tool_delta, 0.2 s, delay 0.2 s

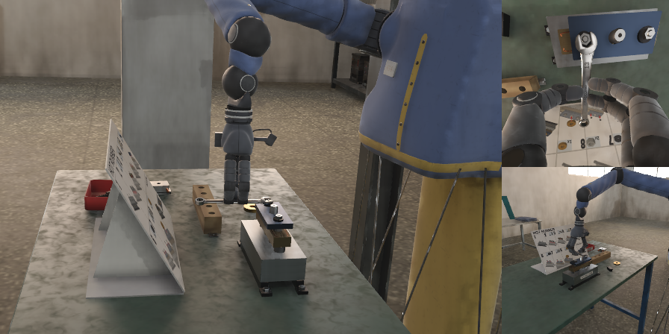R -11 464 1286, 0 100 -8, 6 -8 -99, 5, tips 0 -14 158, 15 13 161, -15 14 162. Base. Camera 604, 2 29 96, 100 -5 0

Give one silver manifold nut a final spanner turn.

R501486499500498520495t500512493i500488493m500491496 B500500500
